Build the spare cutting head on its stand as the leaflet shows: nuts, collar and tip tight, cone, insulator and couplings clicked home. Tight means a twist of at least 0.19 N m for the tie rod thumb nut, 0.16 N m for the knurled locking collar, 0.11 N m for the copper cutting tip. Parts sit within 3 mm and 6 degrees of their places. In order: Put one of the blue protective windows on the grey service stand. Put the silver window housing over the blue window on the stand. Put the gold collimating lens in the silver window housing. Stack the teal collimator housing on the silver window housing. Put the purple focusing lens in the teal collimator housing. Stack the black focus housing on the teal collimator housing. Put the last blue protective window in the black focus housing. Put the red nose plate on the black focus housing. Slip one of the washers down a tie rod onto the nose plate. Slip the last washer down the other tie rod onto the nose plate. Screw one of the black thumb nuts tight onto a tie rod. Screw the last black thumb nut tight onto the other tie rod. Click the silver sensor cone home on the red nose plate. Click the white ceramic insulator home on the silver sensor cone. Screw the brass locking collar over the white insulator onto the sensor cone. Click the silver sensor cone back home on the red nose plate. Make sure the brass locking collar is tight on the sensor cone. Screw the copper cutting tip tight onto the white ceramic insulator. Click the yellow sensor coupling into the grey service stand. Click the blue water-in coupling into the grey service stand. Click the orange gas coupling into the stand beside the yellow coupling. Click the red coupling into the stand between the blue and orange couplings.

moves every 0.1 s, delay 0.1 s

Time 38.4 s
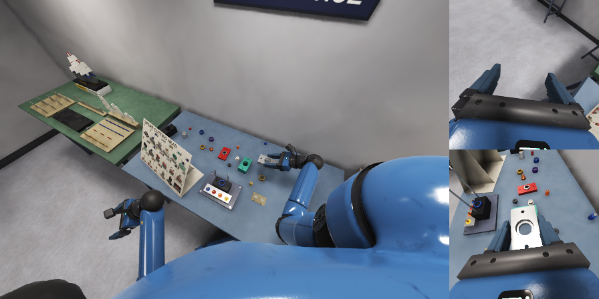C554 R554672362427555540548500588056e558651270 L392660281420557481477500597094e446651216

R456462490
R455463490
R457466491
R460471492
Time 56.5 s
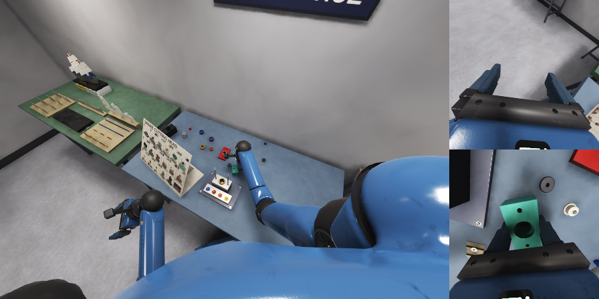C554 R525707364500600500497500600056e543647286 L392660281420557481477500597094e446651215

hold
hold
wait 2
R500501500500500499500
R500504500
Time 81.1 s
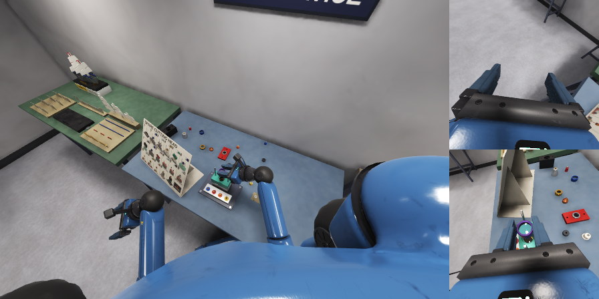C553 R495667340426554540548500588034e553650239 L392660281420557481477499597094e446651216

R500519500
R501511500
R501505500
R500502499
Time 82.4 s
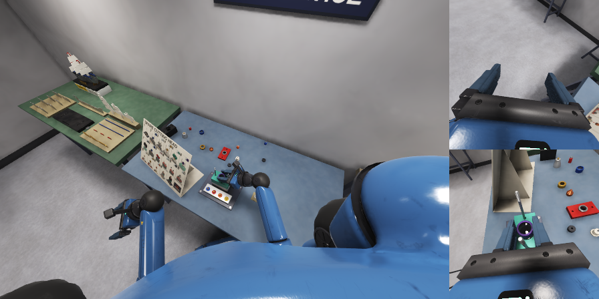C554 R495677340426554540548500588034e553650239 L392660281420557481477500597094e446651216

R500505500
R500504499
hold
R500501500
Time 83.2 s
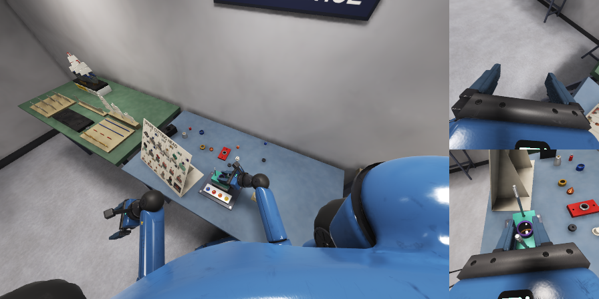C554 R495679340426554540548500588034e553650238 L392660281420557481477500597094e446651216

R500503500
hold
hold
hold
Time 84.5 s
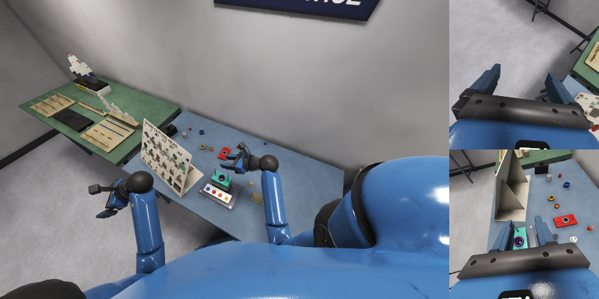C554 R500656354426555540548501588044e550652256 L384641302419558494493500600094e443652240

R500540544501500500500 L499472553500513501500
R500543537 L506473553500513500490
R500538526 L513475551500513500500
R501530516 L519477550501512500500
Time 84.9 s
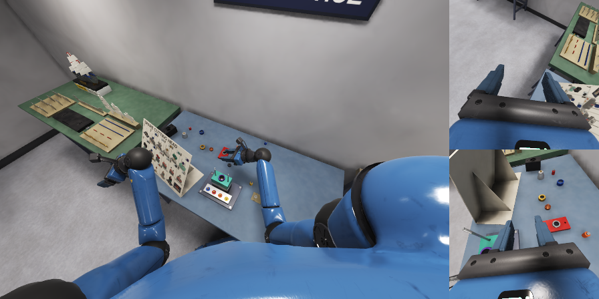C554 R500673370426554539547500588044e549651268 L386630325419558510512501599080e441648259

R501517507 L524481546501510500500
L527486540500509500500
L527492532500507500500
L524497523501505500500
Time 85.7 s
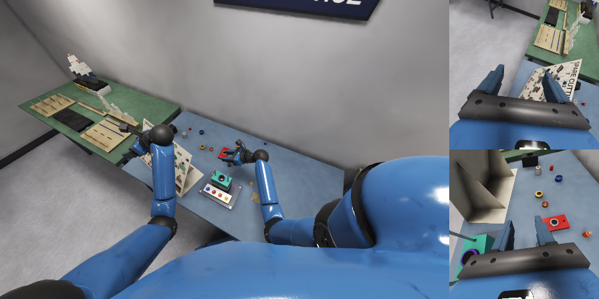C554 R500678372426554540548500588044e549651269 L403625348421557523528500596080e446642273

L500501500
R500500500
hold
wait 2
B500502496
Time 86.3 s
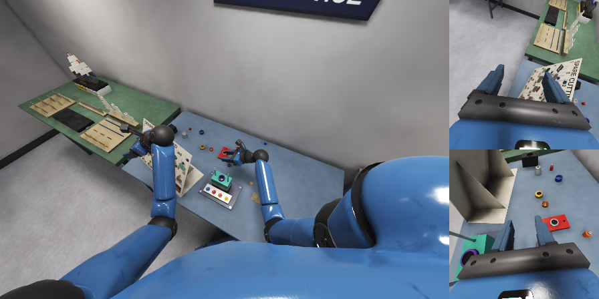C554 R500678372426554540548500588044e549651269 L403625348421557523528500596080e446642273

B500505490
B500509484
B499512478
B499516471
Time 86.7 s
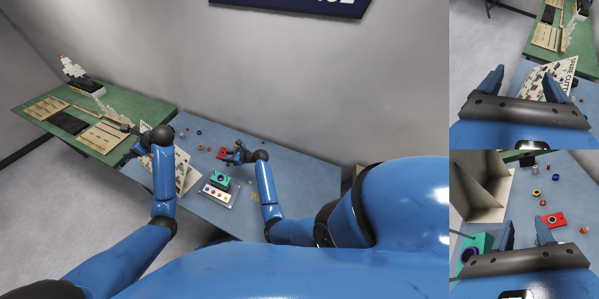C554 R500678372426554540548500588044e549651269 L403625348421557523528500596080e446642272

B500519465
B500523458
B500526453
L499500500 B500528447
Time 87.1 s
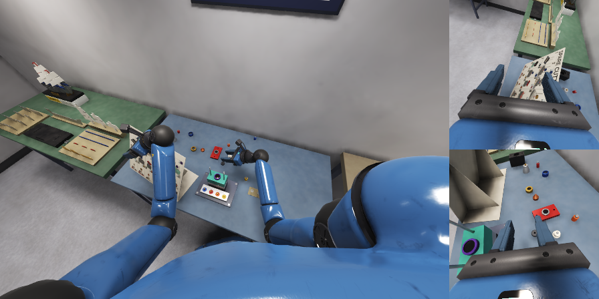C554 R500678372426554540548500588044e548651269 L403625348421557523528500596080e446642272

B501531442
B501534438
B501536434
B500537430
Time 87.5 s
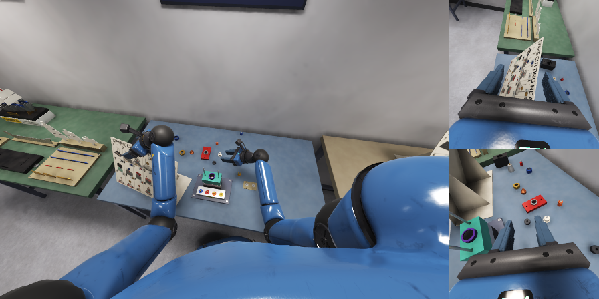C554 R500678372426554540548500588044e549651269 L403625348421557523528500596080e446642273

B501540426
B501541423
B501542421
B501543420
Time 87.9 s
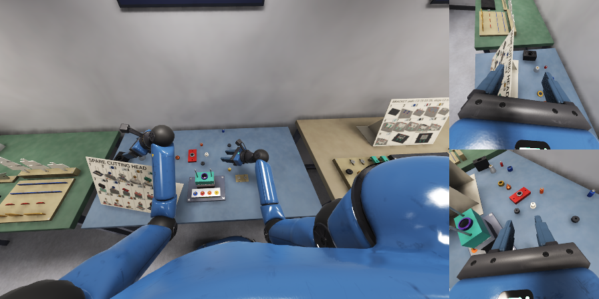C554 R500678372426554540548500588044e549651269 L403625348421557523528500596080e446642273

B502545419
B502545418
B501544417
B501543418
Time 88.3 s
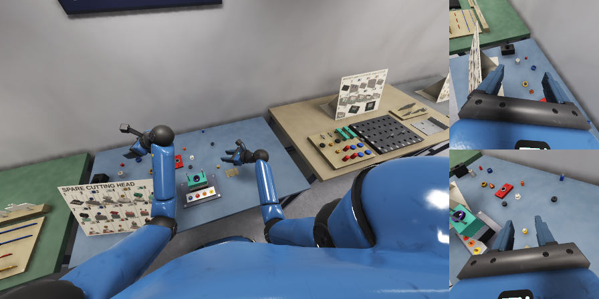C553 R500678372426554540548500588044e549651269 L403625348421557523528500596080e447642273

B502544419
B502543421
B501542422
B501540425
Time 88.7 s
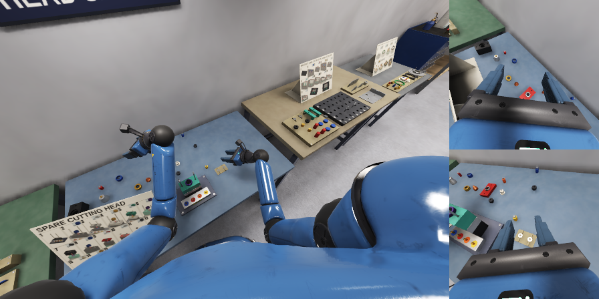C554 R500678372426554540548500588044e549651269 L403625348421557523528500596080e446642273

B501539428
B501536433
B500534436
B500532441
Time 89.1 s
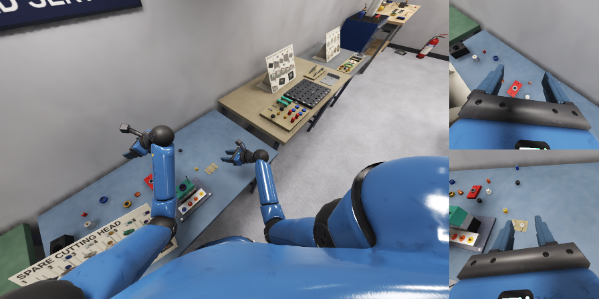C554 R500678372426554540548500588044e549651269 L403625348421557523528500596080e447642273

B500529446
B500526451
B500524456
B500521462
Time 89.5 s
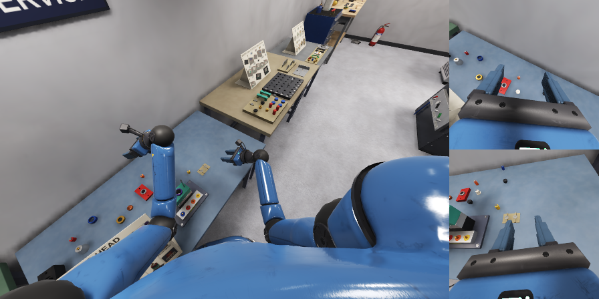C554 R500678372426554540548500588044e549651269 L403625348421557523528500596080e447642273

B500517468
B500513475
B500510481
B499506488
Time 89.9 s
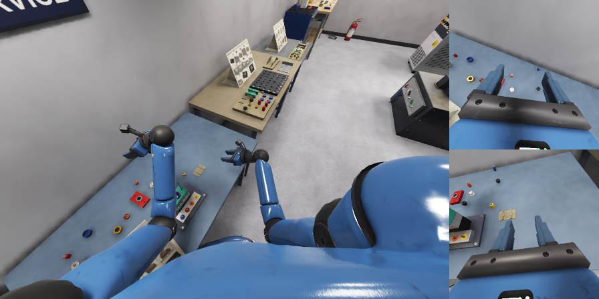C554 R500678372426554540548500588044e549651269 L403625348421557523528500596080e447642273

B499503495
hold
hold
hold
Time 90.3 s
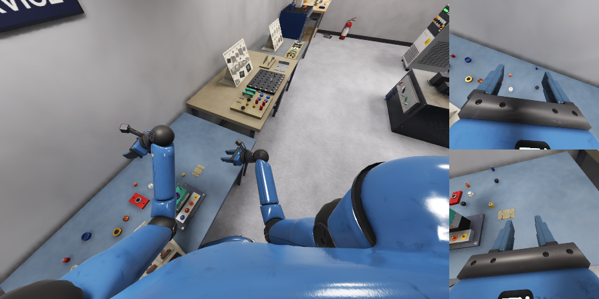C554 R500678372426554540548500588044e549651269 L403625348421557523528500596080e446642273

L493499503500496499500
L484499505501491498500
L474504506501486497500
L466511504501481496500
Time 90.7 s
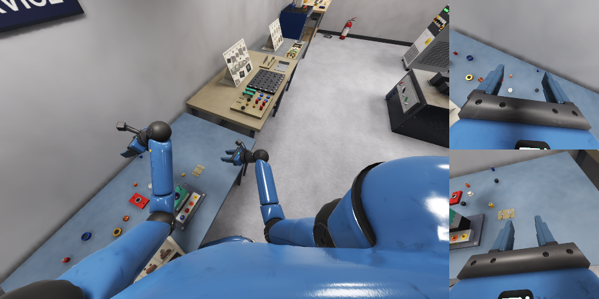C554 R500678372426554540548500588044e549651269 L396626350421559514516499599080e444639278

L457518498500476497500
L450523492500473498500
L449526484501472499500
L451527478501473501500
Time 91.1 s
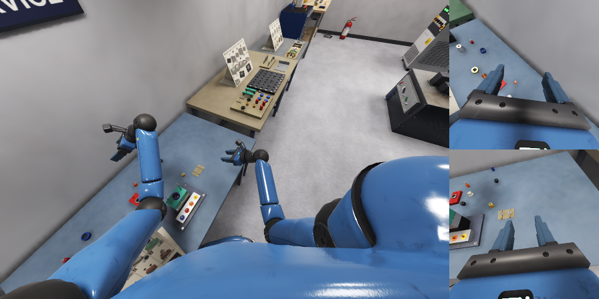C554 R500678372426554540548500588044e549651269 L375636347424562482476498597080e434633286

L454528472500474502500
L457528467500475502500
L461528463501477503500
L464528461501479503500
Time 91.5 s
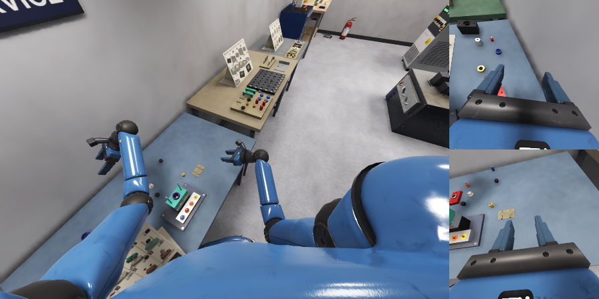C554 R500678372426554540548500588044e549651269 L355649333434559454441496580080e423630287

L466527458501479503500
L468526456502479503500
L471526454502480503500
L474526453503481503500
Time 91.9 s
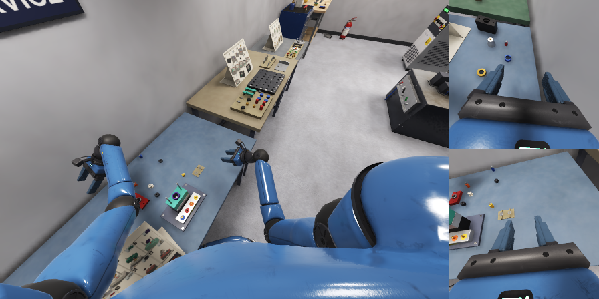C554 R500678372426554540548500588044e549651269 L341661313449558436418491557080e413629283

L476526451504481503500
L478525449504480502500
L481523448505480502500
L483522448506480502500
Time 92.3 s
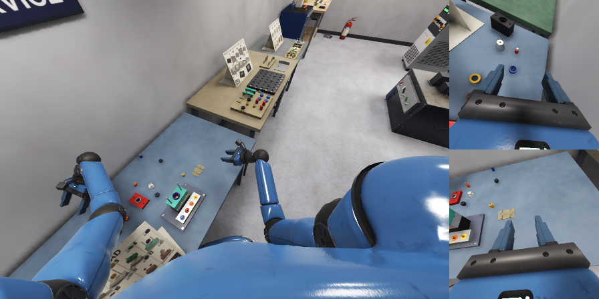C554 R500678372426554540548500588044e549651269 L331672291468561427405485529080e404629275

L485522446506479501500
L487520446507479501500
L490518445508478501500
L493517444508477501500
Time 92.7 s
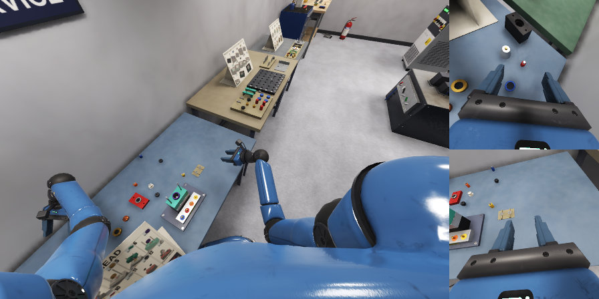C554 R500678372426554540548500588044e549651269 L325682266492568427402482494080e395630265

L495515444508477500500
L498513443509477499500
L502511443509476499500
L505510444508476499500
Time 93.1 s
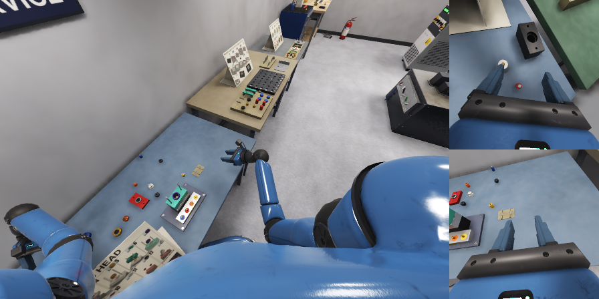C554 R500678372426554540548500588044e549651269 L324688241518577439411486457080e388629251

L508508447507478498500
L510506452507480497500
L511505460506483497500
L511505468505487497500
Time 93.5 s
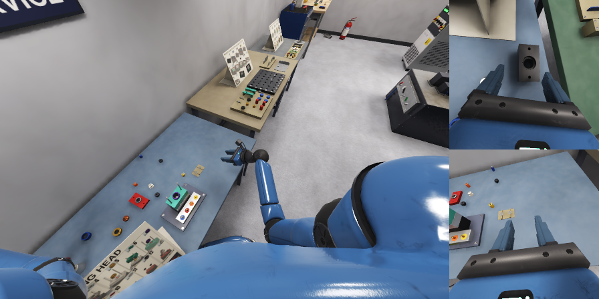C554 R500678372426554540548500588044e549651269 L328691220537582456428496431080e384628238

L509504479503491497500
L506504488501495498500
L503503494
L501501498500499500500
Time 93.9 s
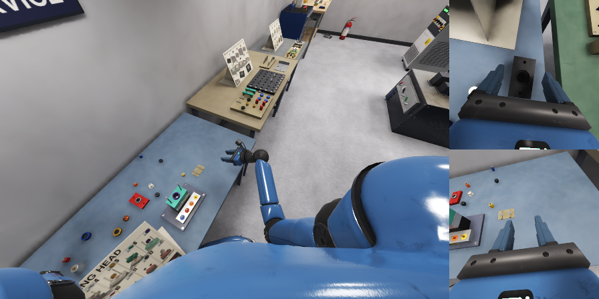C554 R500678372426554540548500588044e549651269 L330693213544582462435500424080e383628233

L500500499
hold
hold
hold
L501509501
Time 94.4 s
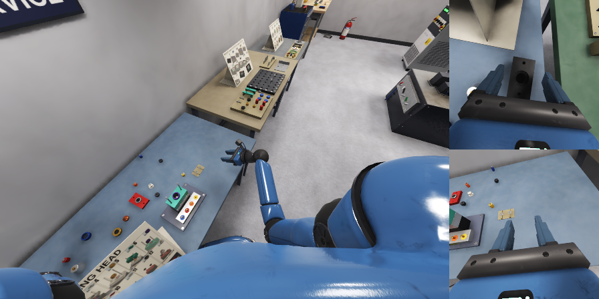C554 R500678372426554540548500588044e549651269 L330693213544582463435500424080e383627233

L502519501
L501520500
L500517500500500500460
L500511500501500500460
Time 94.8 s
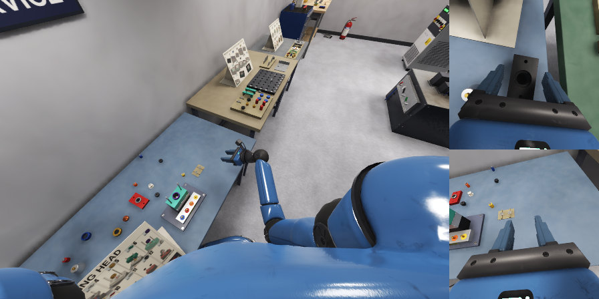C554 R500678372426554540548500588044e549651269 L331702213544582462435500424080e379624233

L500506500501500500460
L500502500500500501460
L500500500500500501460
L500501500500500500490
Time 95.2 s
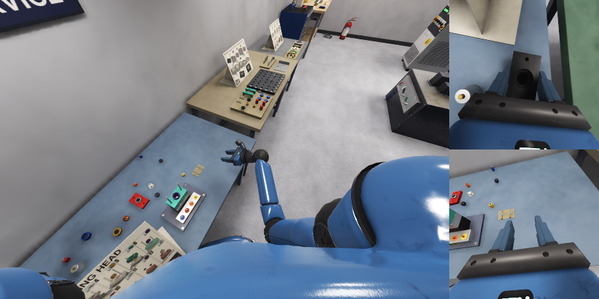C554 R500678372426554540548500588044e549651269 L331703213544582463435500424056e379623233

L500501500500500500490
L500500500500500501490
hold
hold
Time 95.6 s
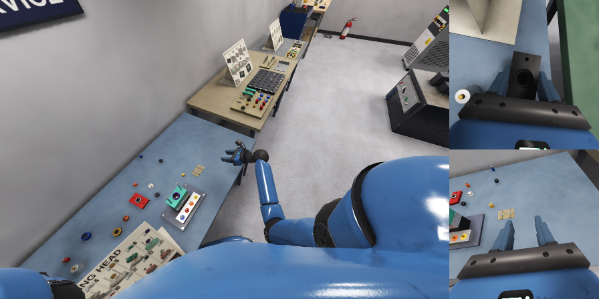C554 R500678372426554540548500588044e549651269 L331703213544582463435500424056e379623233

hold
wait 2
L500497500
L499492501
L495484505497499502500
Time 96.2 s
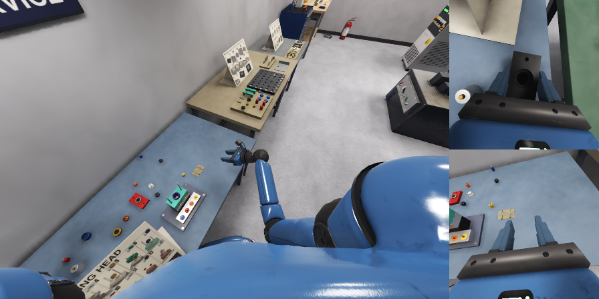C554 R500678372426554540548500588044e549651269 L331703213544582463435500424056e380625233

L492477512493498505500
L487471527487495510500
L484471542483493514500
L485475552483493517500
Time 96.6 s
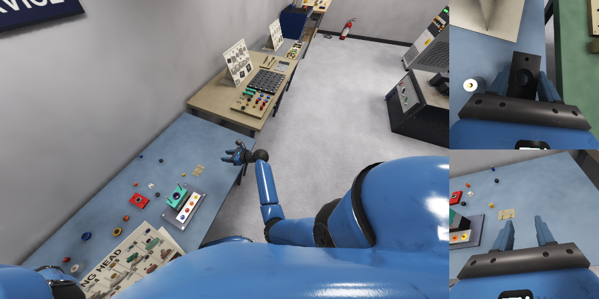C553 R500678373426554540548500588044e549651270 L327693222537581454441482422056e382626242

L488479555485493519500
L492480557487493520500
L496481558489493521500
L501483558492494521500
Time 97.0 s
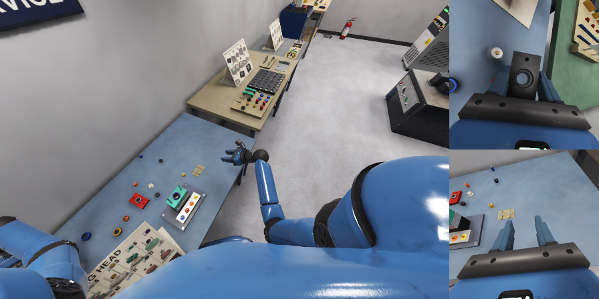C554 R501678372426554540548500588044e549651269 L322685246519577439460449424056e386625256

L505485559494495521500
L508487559495496522500
L511486559497496522500
L515487558500496521500
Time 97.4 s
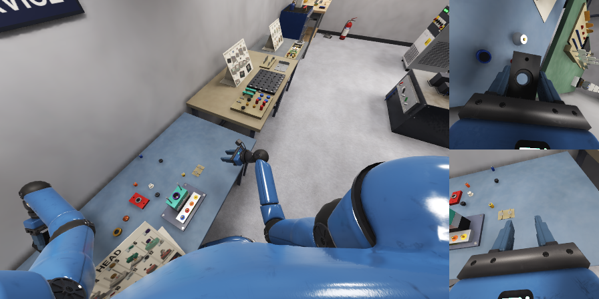C554 R500678372426554540548500588044e549651269 L325678276495574433489433427056e393625269

L518488557502496521500
L522489556503497521500
L524488554505497521500
L527488554507497521500
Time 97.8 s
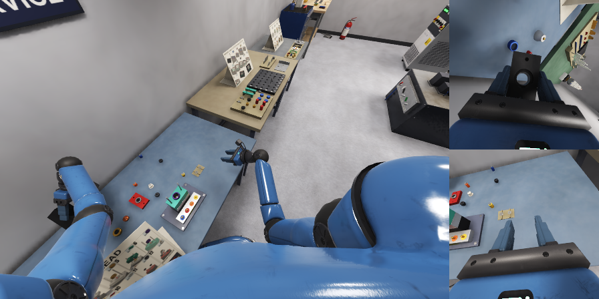C554 R500678372426554540548500588044e549651269 L333675298478573436510436424056e402626279

L530488553509497520500
L533489551511497519500
L536488549513497518500
L539488547514497517500
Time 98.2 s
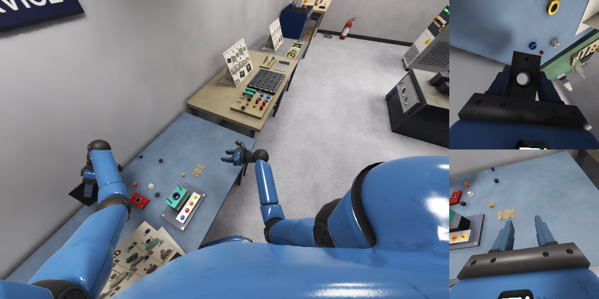C554 R500678372426554540548500588044e549651269 L347670322459573446531455416056e414627285

L541487545516497516500
L543487543518497515500
L546486541520497513500
L549485537522497511500
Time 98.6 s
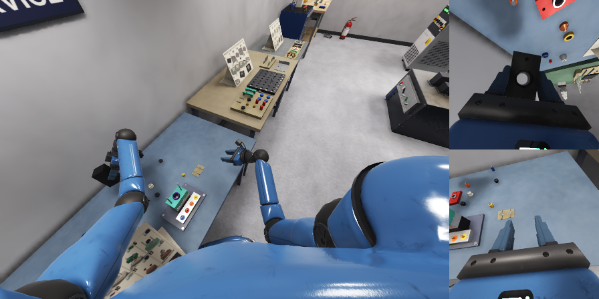C554 R500678372426554540548500588044e549651269 L368665344442574466543492410056e427630288

L550484534524496509500
L553483530527495506500
L555481526530494504500
L555479520532493499500
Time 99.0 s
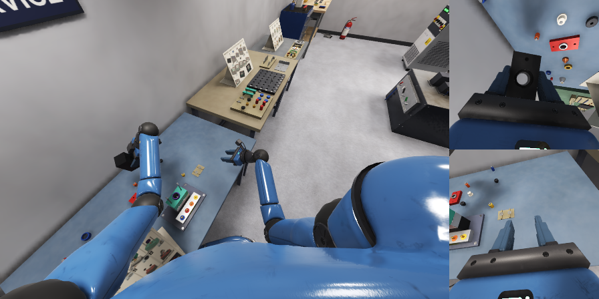C554 R500678372426554540548500588044e549651269 L388659357437577490548528417056e438634285

L555478513533493494500
L551478503533492489500
L546478493532493484500
L540480481528494478500
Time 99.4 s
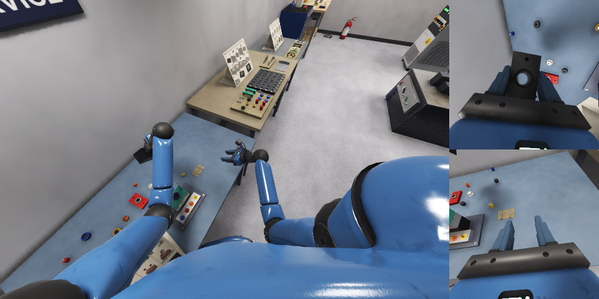C554 R500678372426554540548500588044e549651269 L412650361447581524562556446056e444641274

L536483470524496474500
L533487459519499471500
L532491451513502469500
L531494448507506472500
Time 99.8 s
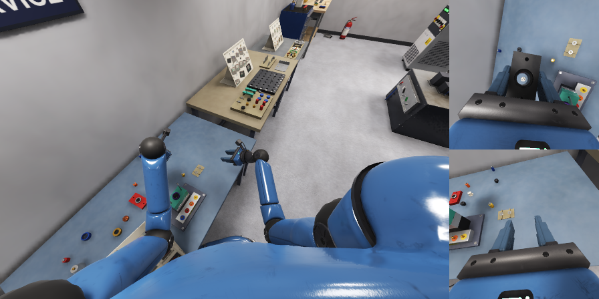C554 R500678372426554540548500588044e549651269 L429644346482584550586539466056e443649255

L529497451503509476500
L525500458500509481500
L521502466498508486500
L515503477499506490500
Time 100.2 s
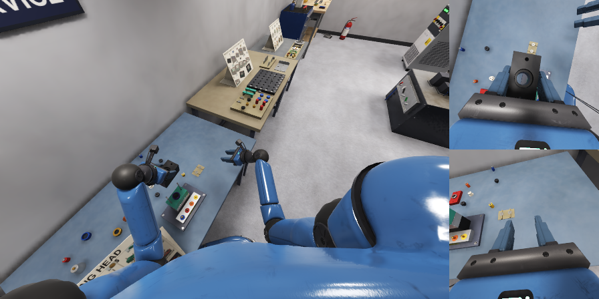C554 R500678372426554540548500588044e549651269 L442644325520583552589507456056e443652239

L509503486499504493500
L505501492499503497500
L501500496
hold
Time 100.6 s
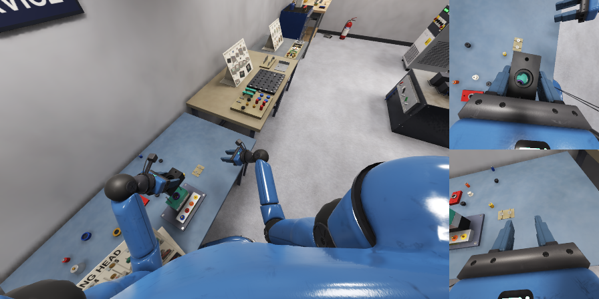C554 R500678372426554540548500588044e549651269 L444646321527582550588501452056e444652235

hold
hold
L498499496501500499500
L496500492
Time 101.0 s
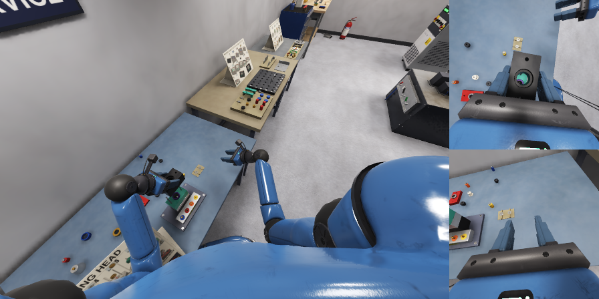C554 R500678372426554540548500588044e549651269 L444646321527582551588501452056e444652234

L495501491
L495503491
L497504493
L498502496
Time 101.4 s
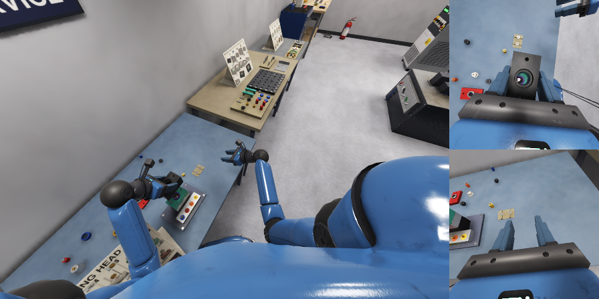C554 R500678372426554540548500588044e549651269 L442648317527582551588501452056e445652230

L499501498
L500501498
L500502499
L500504499
